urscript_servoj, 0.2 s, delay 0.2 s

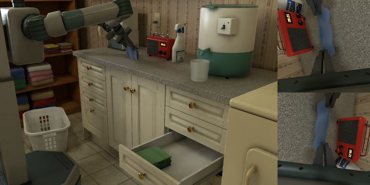R joints 104 27 -111 102 54 -66 9, 771 -105 531, 69 0 -73, 72 -18 67, 5. L joints 85 27 -82 91 59 -60 -38, 805 36 530, 60 -33 -73, -72 18 -67, 5. Torso joints 678. Camera -418 -1630 853, 59 74 -32, 78 -63 -1
servoj([1.8235, 0.4639, -1.9378, 1.7878, 0.9426, -1.1448, 0.1562]) # right
rq_move(245) # right
servoj([1.4784, 0.4730, -1.4360, 1.5887, 1.0213, -1.0548, -0.6684]) # left
rq_move(245) # left
set_torso([0.678])

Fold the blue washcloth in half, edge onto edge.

servoj([1.6812, 0.3890, -2.0469, 2.0416, 0.4436, -1.4886, 0.5417]) # right
rq_move(246) # right
servoj([1.2246, 0.6125, -1.4305, 1.9355, 0.3942, -0.9973, -0.3613]) # left
rq_move(255) # left
set_torso([0.679])
